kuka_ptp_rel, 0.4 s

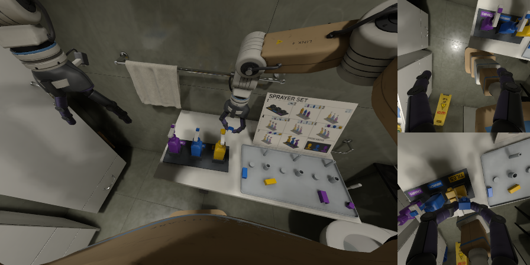R joints 107 8 -119 78 -67 22 -77, 444 -149 246, -1 0 -100, -54 -84 0, 17, tips 0 -16 146, 0 18 146. L joints 145 31 -123 113 -71 41 -105, 343 258 426, 0 0 -100, 0 -100 0, 126, tips 0 75 146, 0 -74 147. Torso joints 625. Base. Camera 92 -1 687, 61 -2 -79, -3 -100 0

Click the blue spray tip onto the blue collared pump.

R: PTP_REL {A1 0.10, A2 -1.36, A3 -0.53, A4 -1.78, A5 0.15, A6 0.94, A7 -2.28}
R: GRIP(2.2)
